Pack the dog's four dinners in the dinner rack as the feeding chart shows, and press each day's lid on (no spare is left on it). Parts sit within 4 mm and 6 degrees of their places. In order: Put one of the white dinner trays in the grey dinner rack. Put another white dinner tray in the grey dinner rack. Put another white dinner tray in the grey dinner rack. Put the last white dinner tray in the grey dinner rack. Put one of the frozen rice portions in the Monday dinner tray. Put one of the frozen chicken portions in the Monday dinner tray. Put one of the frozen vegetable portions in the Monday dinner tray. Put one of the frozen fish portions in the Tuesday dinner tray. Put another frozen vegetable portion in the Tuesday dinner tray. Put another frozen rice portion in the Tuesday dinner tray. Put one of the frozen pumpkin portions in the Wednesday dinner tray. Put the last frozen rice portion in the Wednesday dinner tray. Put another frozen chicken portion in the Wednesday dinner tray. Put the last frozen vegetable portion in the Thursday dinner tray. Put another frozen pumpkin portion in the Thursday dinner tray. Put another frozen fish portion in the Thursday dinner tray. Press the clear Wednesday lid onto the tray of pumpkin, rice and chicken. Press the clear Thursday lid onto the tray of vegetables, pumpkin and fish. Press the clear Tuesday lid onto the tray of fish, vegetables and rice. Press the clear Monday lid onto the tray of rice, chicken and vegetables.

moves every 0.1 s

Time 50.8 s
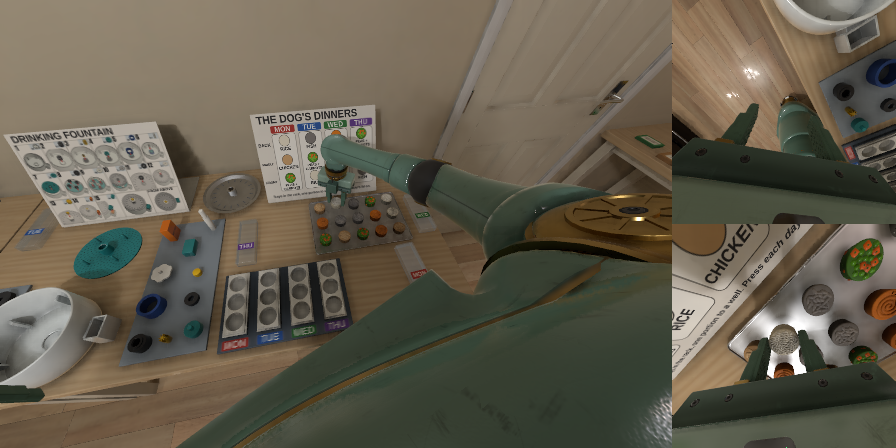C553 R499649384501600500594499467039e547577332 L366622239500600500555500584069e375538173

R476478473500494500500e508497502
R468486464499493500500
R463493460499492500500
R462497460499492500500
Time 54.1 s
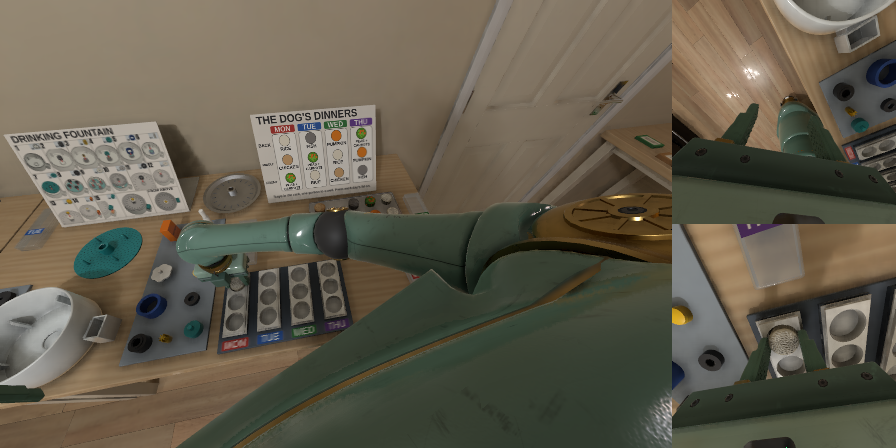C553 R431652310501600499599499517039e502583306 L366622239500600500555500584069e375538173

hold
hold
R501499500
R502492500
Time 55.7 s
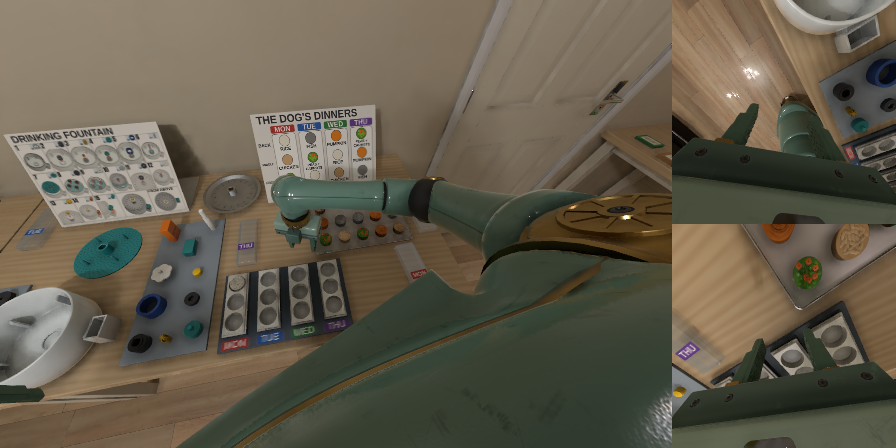C553 R478642335500600499598499479053e550584328 L366622239500600500555500584069e375538173

R550501526500512500500
R549501526500511500500
R546503525500511499500
R538506521500509499500
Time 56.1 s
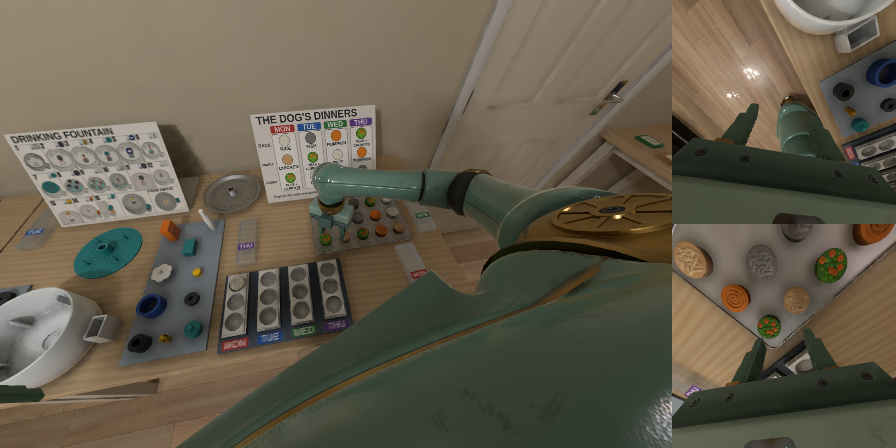C553 R499643347500600499593499463053e568580329 L366622239500600500555500584069e375538173

R528509515500507500500
R516509509500504500500
R508508504
hold
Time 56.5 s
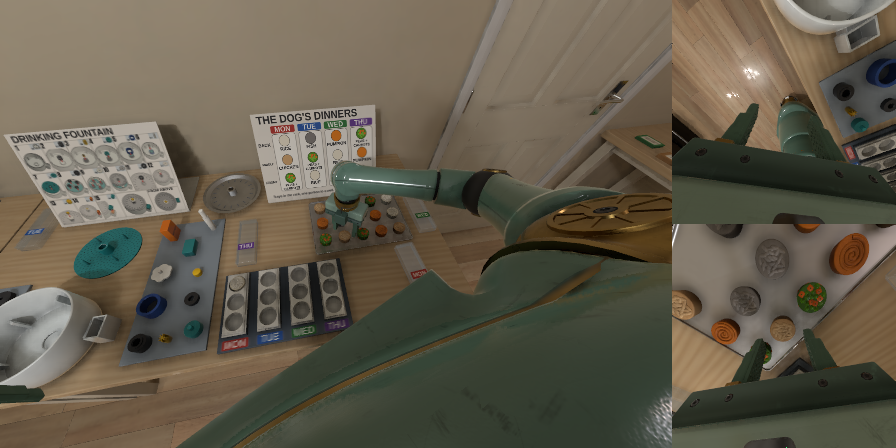C553 R507647351500600499590499457053e574579327 L366622239500600500555500584069e375538173

hold
hold
hold
R499508500
R499515500
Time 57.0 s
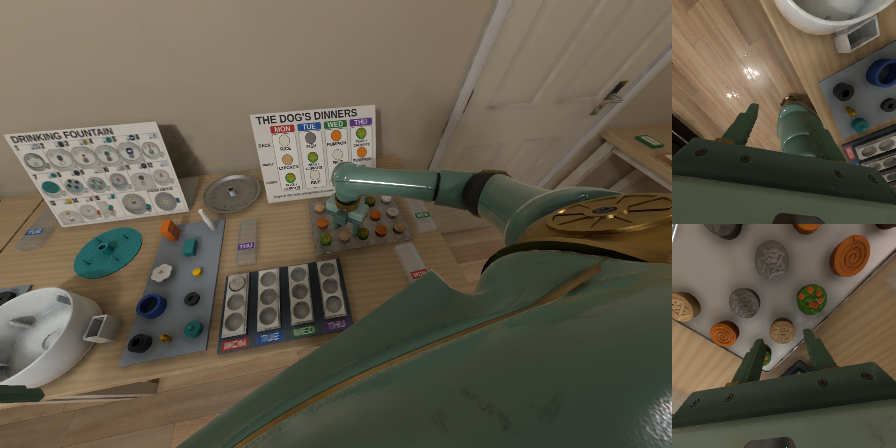C553 R507647351500600499590499457053e573579327 L366622239500600500555500584069e375538173

R500516500
R499513499501500500500
R500509500
R500505500
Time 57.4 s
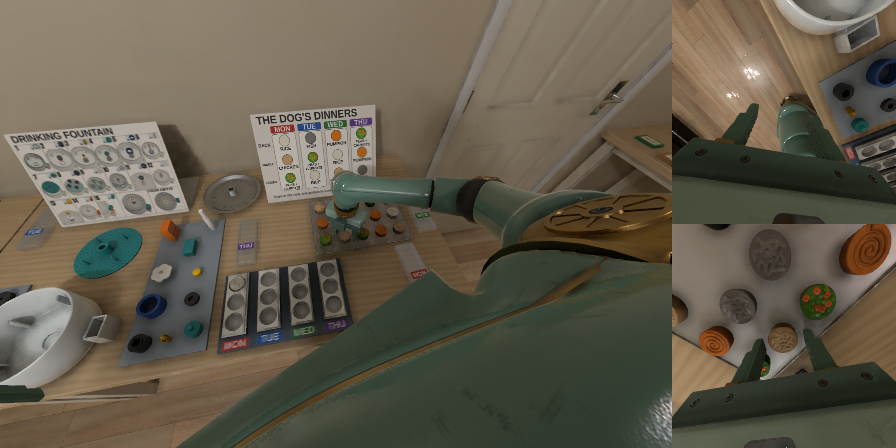C553 R507654351501600499590499457053e572582326 L366622239500600500555500584069e375538173

hold
hold
R500500499500500500482
hold
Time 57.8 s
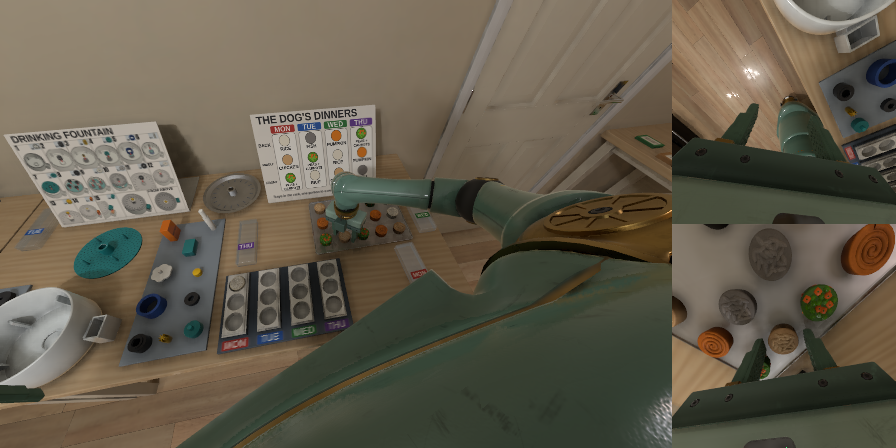C553 R506654351501600500590499457053e572582325 L366622239500600500555500584069e375538173

hold
hold
R500498500
R500492500
R499484499
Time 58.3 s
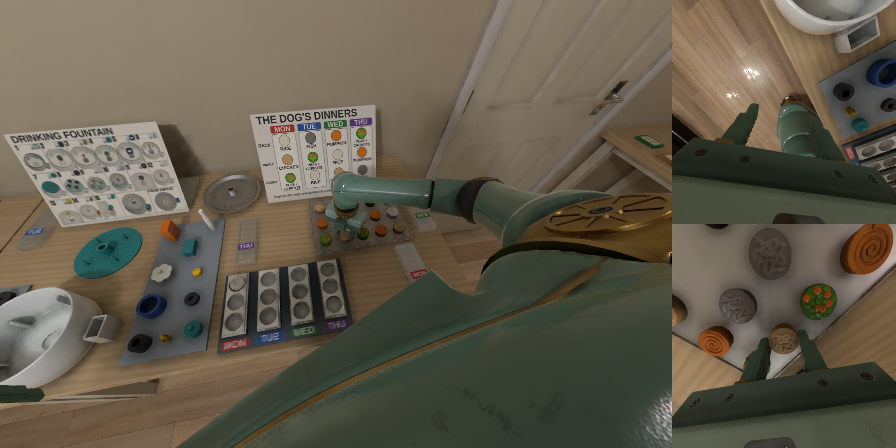C553 R506654351501600499590499457039e572582326 L366622239500600500555500584069e375538173

R493476494500498500500
R484472488500495500500
R472478479499493500500
R462486472499491500500
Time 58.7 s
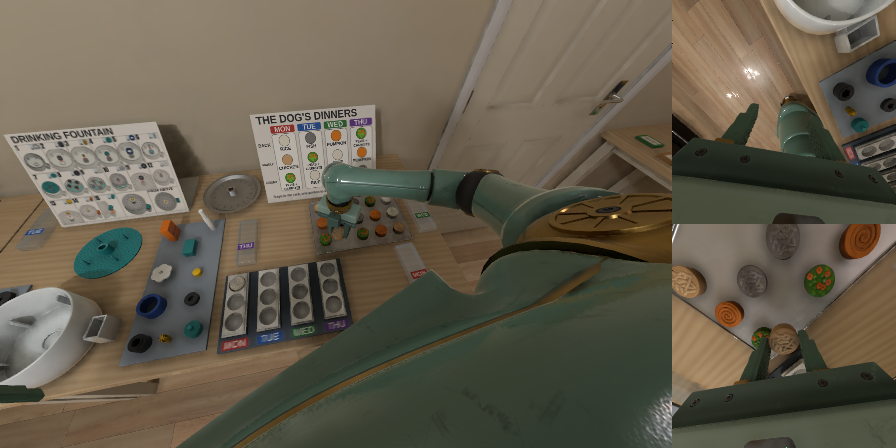C553 R501644348500600500592500461039e569580328 L366622239500600500555500584069e375538173

R457494469500490500500
R455497469500489500500
R456498470500489500500
R456499469500489500500
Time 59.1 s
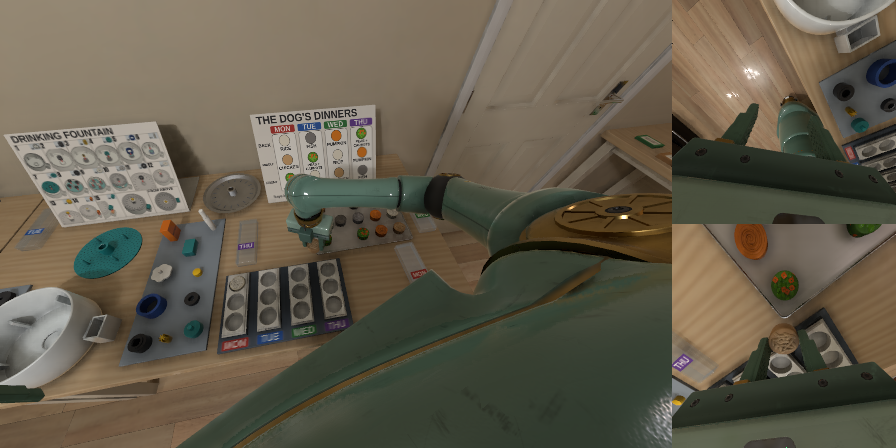C553 R483642334501600499597499476039e553583329 L366622239500600500555500584069e375538173

R457500469500490501500
R457500468500490501500
R457499467500490501500
R457498467500489500500
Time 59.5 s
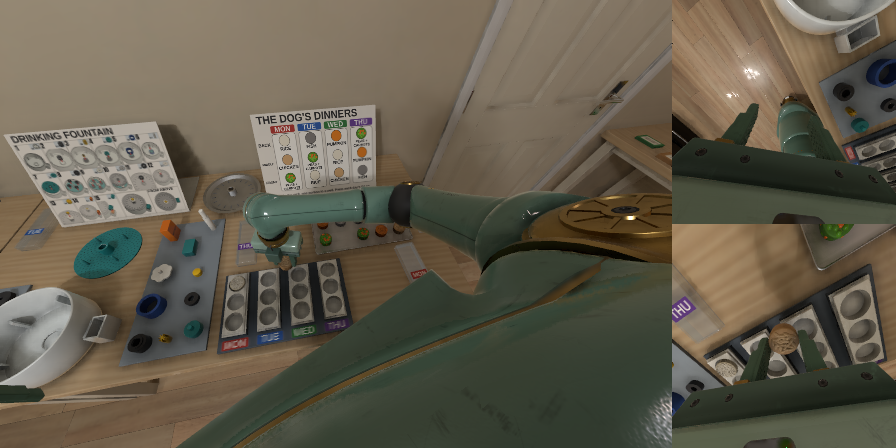C553 R462642319501600499600499493039e534585325 L366622239500600500555500584069e375538173

R457498469500489500500
R457499470500490501500
R459501470500490501500
R461502472500490501500
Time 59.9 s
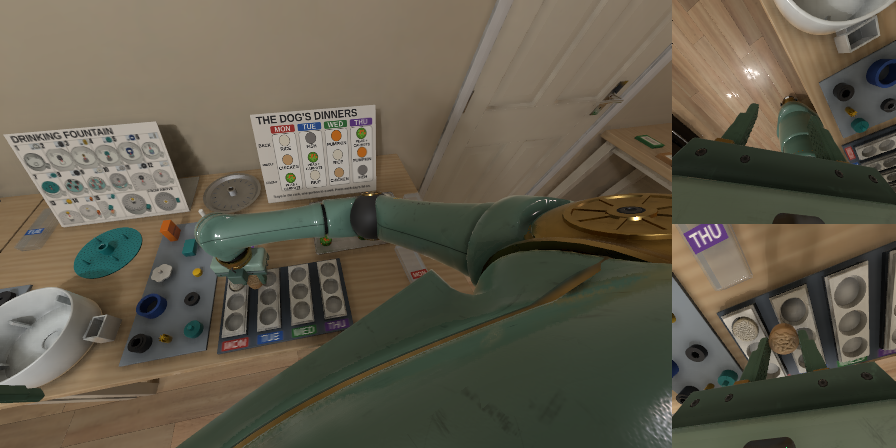C553 R444642306501600499600499508039e515585317 L366622239500600500555500584069e375538173

R467504477500492501500
R475506483500494501500
R486507490
R494506495
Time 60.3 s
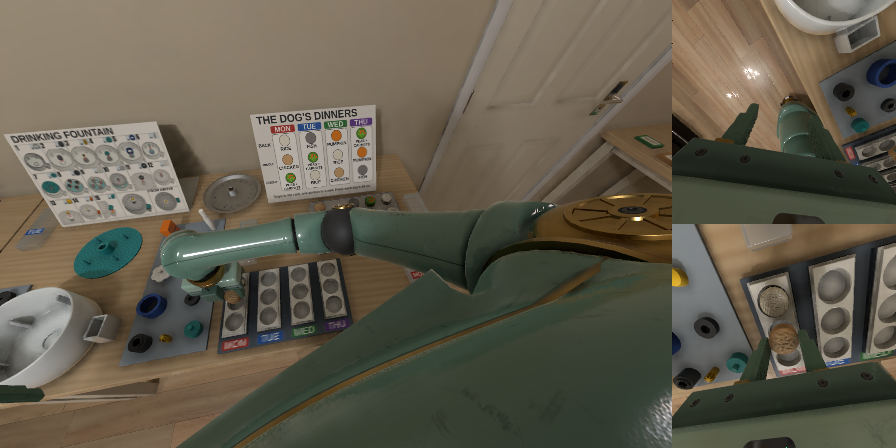C553 R433644298501600499598499518039e504584308 L366622239500600500555500584069e375538173

R499504499
hold
hold
hold
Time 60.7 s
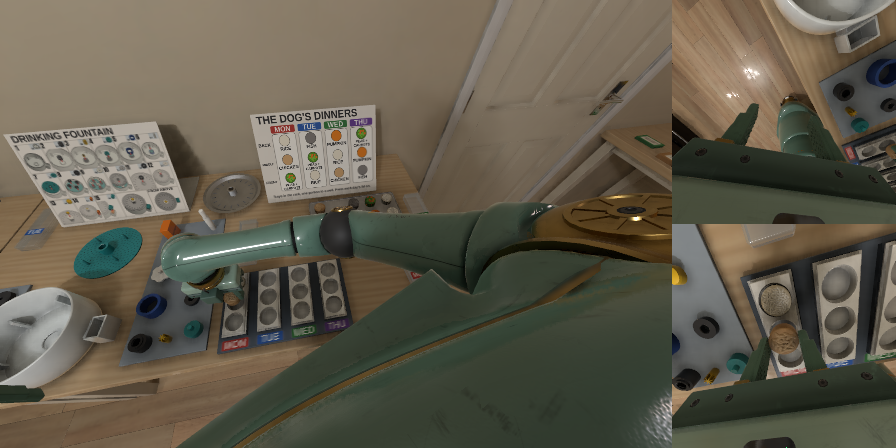C553 R432645298501600499598499517039e504584308 L366622239500600500555500584069e375538173

R500504498
R500508497
R501511498
R501512499
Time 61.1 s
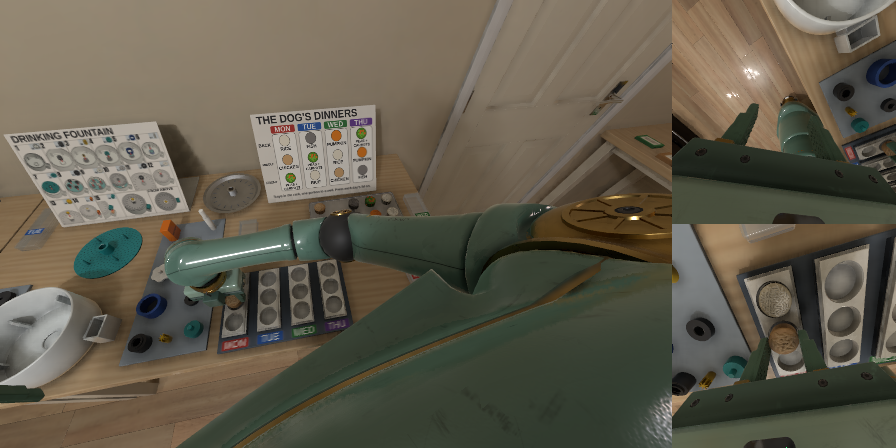C553 R433648297501600499598499517039e504585306 L366622239500600500555500584069e375538173

R501511499
R500508499500500500514
R500504500500500500512
hold
